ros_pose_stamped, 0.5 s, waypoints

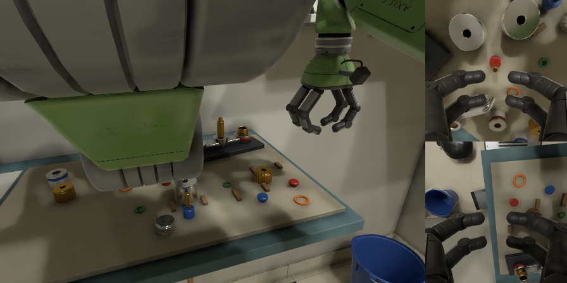R 385 -140 138, 0 0 -100, 0 100 0, 26, tips 19 -21 131, 18 21 131, -18 21 130, -18 -21 130. L 484 193 79, 0 0 -100, -82 57 0, 27, tips 19 22 130, 18 -21 130, -18 -21 130, -18 21 130. Base. Camera -35 187 336, 89 -21 -41, -24 -97 -3
right_pose: {position: {x: 0.3853, y: -0.1396, z: 0.1379}, orientation: {x: -0.001, y: -1.000, z: 0.001, w: 0.002}}
right_gripper: {position: 0.0264}
right_thumb: {thumb_x: 0.0186, thumb_y: -0.0214, thumb_z: 0.1305}
right_index: {index_x: 0.0184, index_y: 0.0210, index_z: 0.1305}
right_middle: {middle_x: -0.0184, middle_y: 0.0210, middle_z: 0.1301}
right_ring: {ring_x: -0.0184, ring_y: -0.0210, ring_z: 0.1302}
left_pose: {position: {x: 0.4843, y: 0.1934, z: 0.0793}, orientation: {x: 0.463, y: -0.887, z: -0.002, w: 0.000}}
left_gripper: {position: 0.0269}
left_thumb: {thumb_x: 0.0186, thumb_y: 0.0217, thumb_z: 0.1304}
left_index: {index_x: 0.0184, index_y: -0.0213, index_z: 0.1304}
left_middle: {middle_x: -0.0184, middle_y: -0.0206, middle_z: 0.1302}
left_ring: {ring_x: -0.0184, ring_y: 0.0208, ring_z: 0.1303}
base: {forward: 0.0000, left: 0.0000, turn_left: 0.000}

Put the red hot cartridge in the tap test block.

right_pose: {position: {x: 0.3853, y: -0.1394, z: 0.1380}, orientation: {x: -0.001, y: -1.000, z: 0.001, w: 0.002}}
right_thumb: {thumb_x: 0.0186, thumb_y: -0.0219, thumb_z: 0.1305}
right_index: {index_x: 0.0184, index_y: 0.0216, index_z: 0.1306}
right_middle: {middle_x: -0.0184, middle_y: 0.0208, middle_z: 0.1299}
right_ring: {ring_x: -0.0184, ring_y: -0.0208, ring_z: 0.1299}
left_pose: {position: {x: 0.4842, y: 0.1949, z: 0.0388}, orientation: {x: 0.462, y: -0.887, z: -0.002, w: 0.000}}
left_gripper: {position: 0.0273}
left_thumb: {thumb_x: 0.0186, thumb_y: 0.0221, thumb_z: 0.1305}
left_index: {index_x: 0.0184, index_y: -0.0222, index_z: 0.1303}
left_middle: {middle_x: -0.0184, middle_y: -0.0203, middle_z: 0.1303}
left_ring: {ring_x: -0.0184, ring_y: 0.0206, ring_z: 0.1303}
base: {forward: 0.0001, left: 0.0000, turn_left: 0.000}
